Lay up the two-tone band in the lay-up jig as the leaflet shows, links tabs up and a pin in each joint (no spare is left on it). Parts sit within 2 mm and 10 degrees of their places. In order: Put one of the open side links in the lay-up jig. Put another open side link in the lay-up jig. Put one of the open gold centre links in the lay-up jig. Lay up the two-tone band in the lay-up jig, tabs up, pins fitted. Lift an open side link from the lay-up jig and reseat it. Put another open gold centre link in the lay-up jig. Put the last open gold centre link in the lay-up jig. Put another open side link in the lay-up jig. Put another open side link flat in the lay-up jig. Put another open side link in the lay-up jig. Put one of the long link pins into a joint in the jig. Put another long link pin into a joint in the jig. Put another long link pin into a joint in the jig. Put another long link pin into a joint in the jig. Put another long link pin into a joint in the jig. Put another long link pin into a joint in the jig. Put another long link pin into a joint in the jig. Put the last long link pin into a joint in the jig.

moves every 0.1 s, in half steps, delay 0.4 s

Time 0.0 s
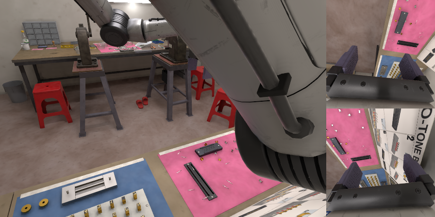C530 R592561331496600499537500407094e531521281 L535562423501600503541502409094e457523434

hold
B505500500
B516500500
B527500500
B528500500
B517500500
B504500506
B498500520
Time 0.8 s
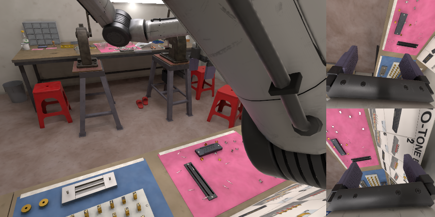C530 R595562332496600499537500407094e533521282 L538562424500600502541502409094e459523435

B498500536
B499500550
B500500561
B500500568
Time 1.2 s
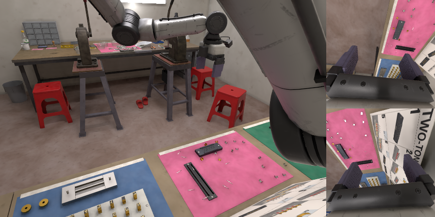C530 R601561337496600499539500408094e541521286 L544562428500600502542502409094e466523439

B500500571
B500500570
B501500565
B501500555
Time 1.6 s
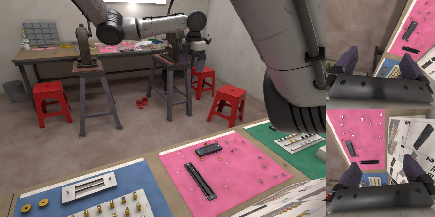C530 R598561361497600498553500415094e546521299 L527562443500600503555502417094e450523440

B500500543
B500500529
B500500513
hold
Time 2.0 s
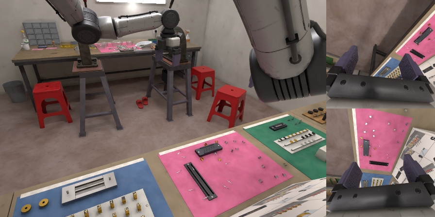C530 R589561392497600497569500427094e550521321 L502562457500600503571502430094e428523440

hold
hold
hold
hold
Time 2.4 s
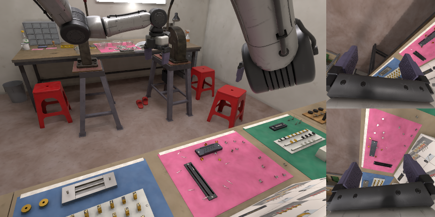C530 R584561403497600497574500432094e550521331 L493562461500600502576502435094e418523438

hold
R500500498
R502500496 B500500501
R504500494500502500500 B500500503
R504500492 B500500504
R506500490500502500500 B500500505
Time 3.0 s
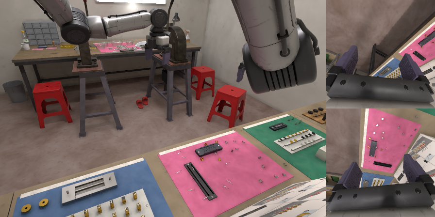C530 R584561402497600497574500432094e550521331 L493562461499600502576502435094e418523438

R507500488500502500500 B500500506
R509500486500504500500 B500500508
R509500482500504500500 B500500509
R509500480500504500500 B500500510
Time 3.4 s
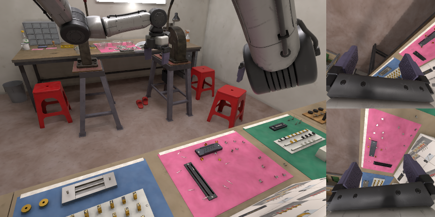C530 R584561402497600497573500432094e551522331 L492562462499600503576502435094e417523438

R511500479500504500500 B500500511
R511500477500504500500 B500500512
R513500473500506500500 B500500513
R515502471500506500500 B500500514
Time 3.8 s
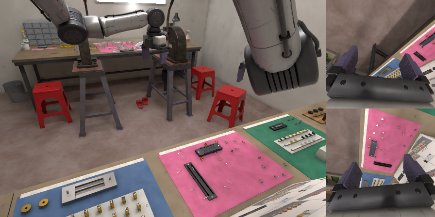C530 R584561402497600497573500432094e551522330 L490562463499600502578502437094e415523437

R517500471500506500500 B500500515
R517500469500506500500 B500500516
R517500465500506500500 B500500517
R517500465500508500500 B500500517
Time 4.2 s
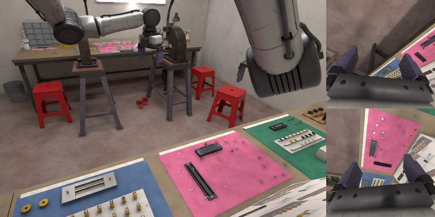C530 R584561402497600497573500432094e552523330 L485562464499600502580502440094e411523436

R518500463500508500500 B500500518
R520500461500508500500 B500500519
R520500459500508500500 B500500521
R520500457500508500500 B500500521
